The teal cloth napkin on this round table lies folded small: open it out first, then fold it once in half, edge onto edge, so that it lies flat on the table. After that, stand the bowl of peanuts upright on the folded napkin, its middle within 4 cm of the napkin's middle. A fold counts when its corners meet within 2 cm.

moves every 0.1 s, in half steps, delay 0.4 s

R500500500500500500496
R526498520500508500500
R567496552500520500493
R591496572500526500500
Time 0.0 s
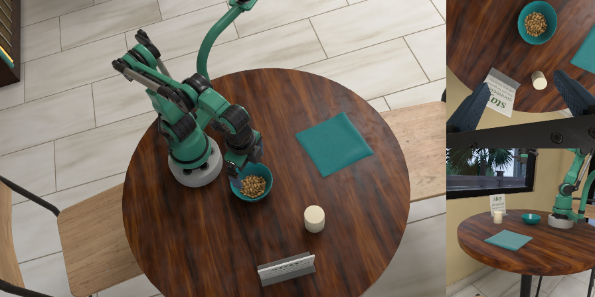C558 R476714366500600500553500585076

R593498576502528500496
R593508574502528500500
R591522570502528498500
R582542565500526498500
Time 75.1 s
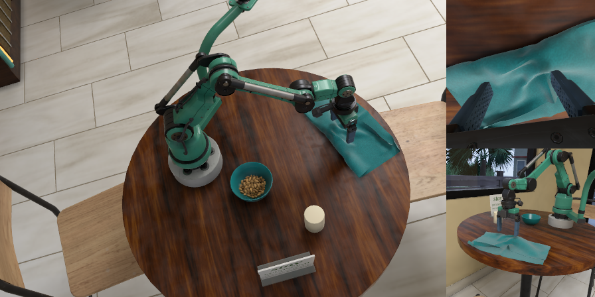C558 R532769419501600501458500591070

R500518500
R500508500
hold
hold
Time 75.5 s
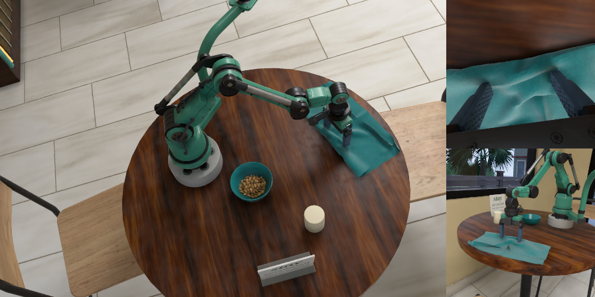C558 R529777419500600501450500587070

R481502488
R460502476
R451502472
R449502471
R449502471
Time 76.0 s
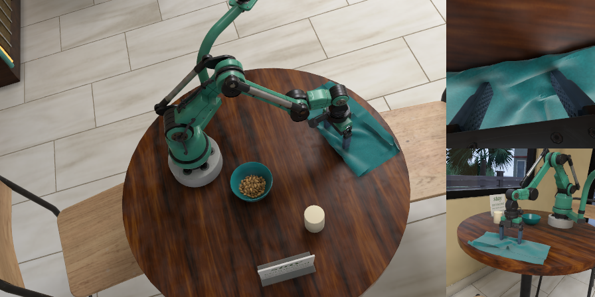C558 R529778420500600501450500587070

R453496472498500502497
R478472480498504502500
R507446491500512500490
R528448493500534500491
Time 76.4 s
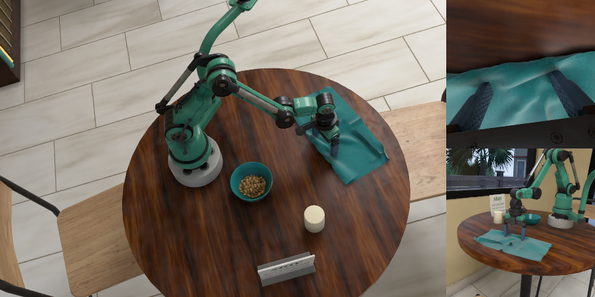C558 R520778414501600501450500587070

R539464490500554500483
R549472487500564500500
R553476487500566500484
R555480489500566500500
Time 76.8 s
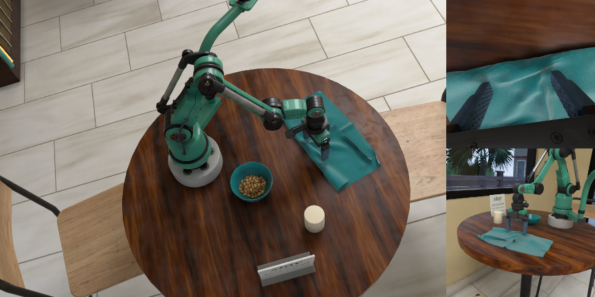C558 R516771410500600500457500590061

R555486489500564500475
R557494487500566500500
R555500487500566500492
R553502487500566500500
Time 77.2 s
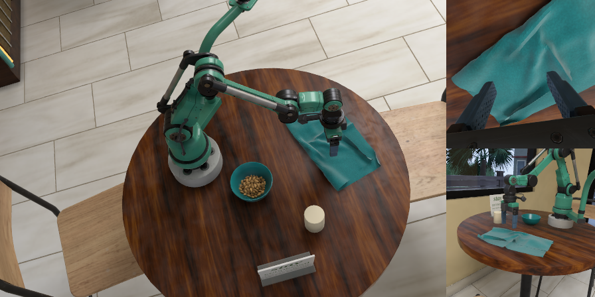C558 R527765407500600500504500600052

R551504487500562498500
R531504493500536498500
hold
R500500500500502500500
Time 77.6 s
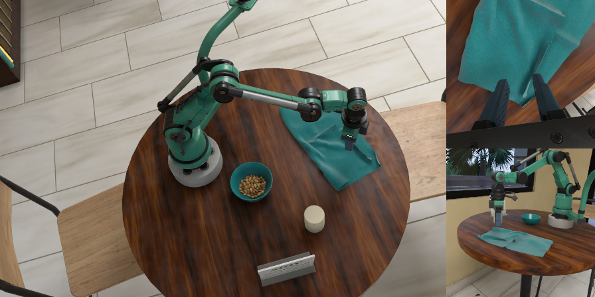C558 R537763405499600500546500589028

hold
hold
R493520507500508500500
R485538515500518500500
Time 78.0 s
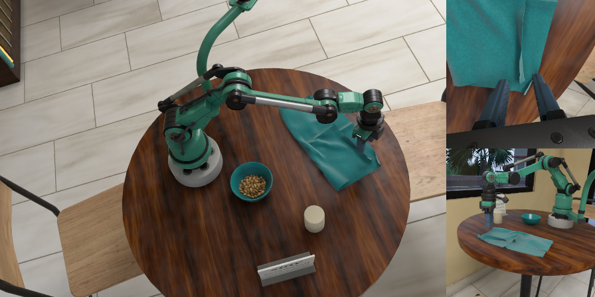C558 R545764403500600500569500572028

R484544518500522500500
R484544518500522500500
R489540511500514500500
R496534504
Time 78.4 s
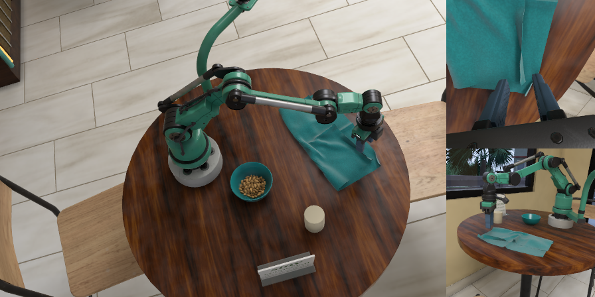C558 R544766403500600500572500570028

R500520500
hold
hold
R500500500500500500472
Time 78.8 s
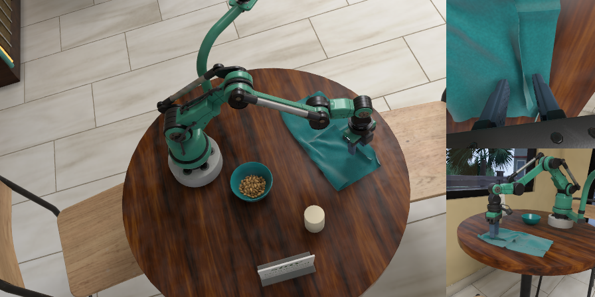C558 R541775407500600500581500559028

hold
hold
hold
hold
hold
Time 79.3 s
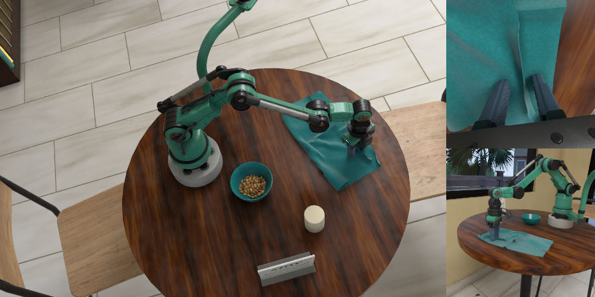C558 R541778407500600500581500559028

R500496498
R496480496
R493466495
R496474496
hold
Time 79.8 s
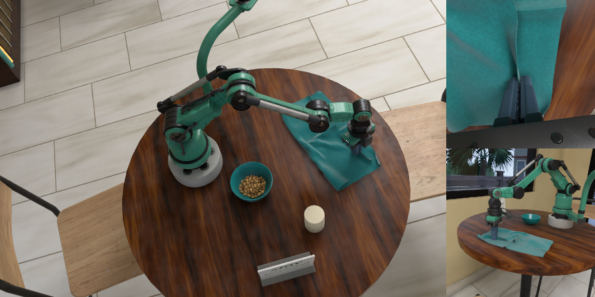C558 R541778407500600500581500559002

hold
hold
hold
R518496498500510500500
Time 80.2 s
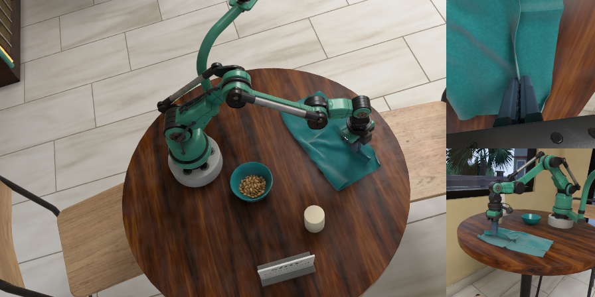C558 R540773406500600500581500559002

R536494495500520500500
R543498492500526500500
R539506492500528500500
R530514493500522500500
R518520496500514498500
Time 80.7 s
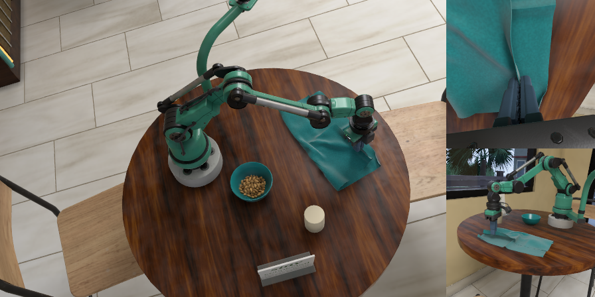C558 R542772406500600500584500554002

R508514499
hold
hold
R500506500
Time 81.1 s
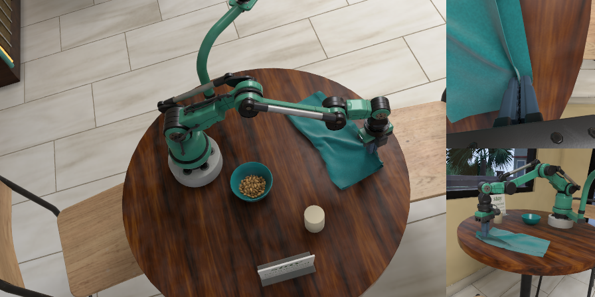C558 R550775404500600500593500538002

R502512500
R502510502
hold
R500500500
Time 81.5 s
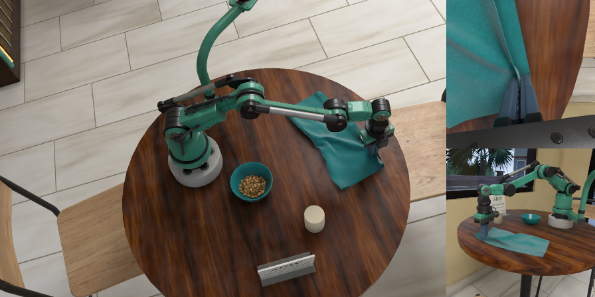C558 R550775404500600500593500537002

hold
R500500500500500500516
R500498500
hold
R500496500
hold
R500498500
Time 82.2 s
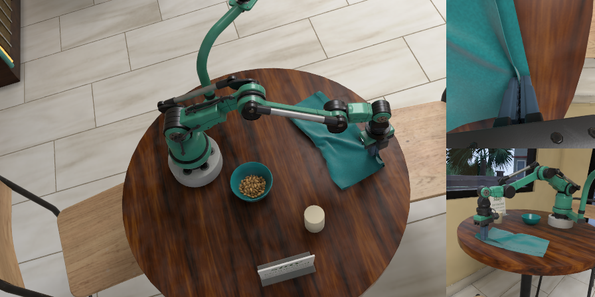C558 R551777404500600500593500538002

R500494498500500502503
R502472496
R503450490500500500513
R506442479
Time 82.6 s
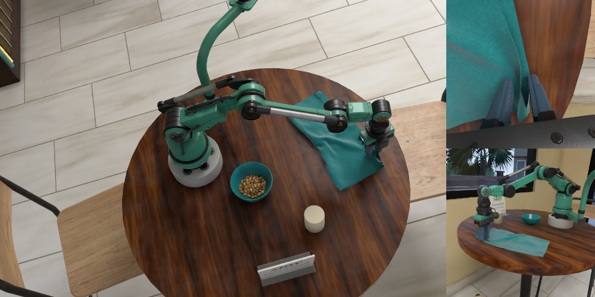C558 R551776404500600500593500538018

R507446471
R504466480
R501488494
hold
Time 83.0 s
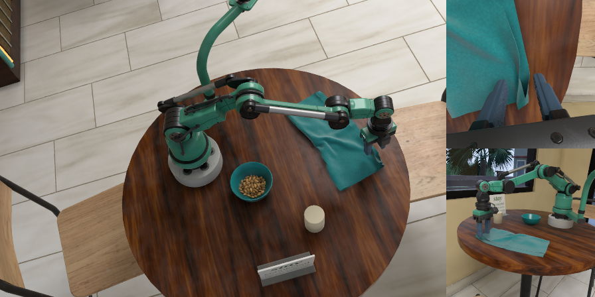C558 R551769402500600500593500538034

hold
R489516487500496498491
R476528474502492496482
R469532471502490496500
